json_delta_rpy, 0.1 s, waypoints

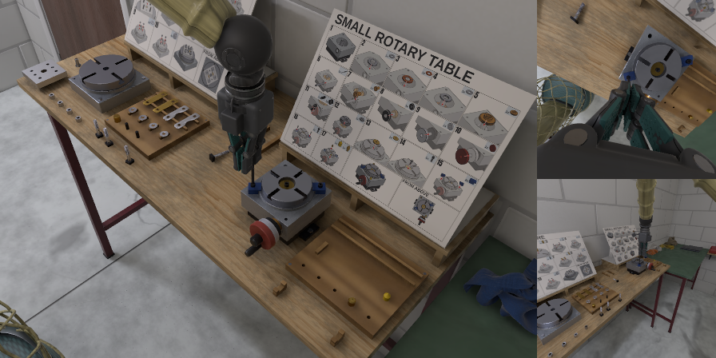R 653 -493 1039, 1 1 -100, 15 -99 -1, 4. Base. Camera 181 -946 1650, 53 45 -71, 65 -76 0

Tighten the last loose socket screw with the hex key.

{"arm": {"position": {"x": 0.0, "y": 3.6, "z": -1.2}, "rotation": {"roll": -0.5, "pitch": 0.4, "yaw": -11.6}, "grip": 0.00}}
